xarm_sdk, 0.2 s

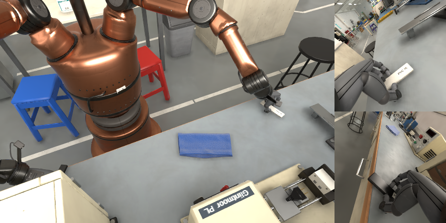R 497 -249 -2, -12 8 -99, 52 86 0, 12, tips 14 22 91, 15 55 92, 5 37 55, -8 34 50. L 535 601 -1, 25 8 -96, 29 -96 0, 11, tips 14 -22 91, 15 -55 92, 5 -37 55, -8 -34 50. Camera 881 20 670, -59 21 -78, 38 92 -4
right.set_servo_cartesian([496.7, -249.1, -2.1, 179.8, -8.3, 148.8])
right.set_gripper_position(122)
right.move_thumb(14.1, 21.7, 90.7)
right.move_index(14.5, 55.0, 91.6)
right.move_middle(5.3, 36.7, 55.3)
right.move_ring(-8.5, 34.0, 50.1)
left.set_servo_cartesian([535.4, 601.4, -1.3, -179.7, -15.3, 17.0])
left.set_gripper_position(121)
left.move_thumb(14.4, -21.6, 90.9)
left.move_index(14.9, -54.8, 92.0)
left.move_middle(5.3, -36.6, 55.4)
left.move_ring(-8.2, -33.8, 50.0)

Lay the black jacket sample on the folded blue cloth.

right.set_servo_cartesian([497.0, -249.1, 4.5, 179.8, -8.3, 148.8])
right.set_gripper_position(0)
right.move_thumb(14.0, 24.1, 88.8)
right.move_index(15.5, 48.7, 89.2)
right.move_middle(5.3, 36.7, 53.9)
right.move_ring(-8.5, 34.0, 48.8)
left.set_servo_cartesian([535.7, 601.5, 10.2, -179.7, -15.3, 17.1])
left.set_gripper_position(0)
left.move_thumb(14.4, -25.8, 89.4)
left.move_index(15.8, -48.6, 89.7)
left.move_middle(5.3, -36.6, 53.8)
left.move_ring(-8.2, -33.8, 48.8)
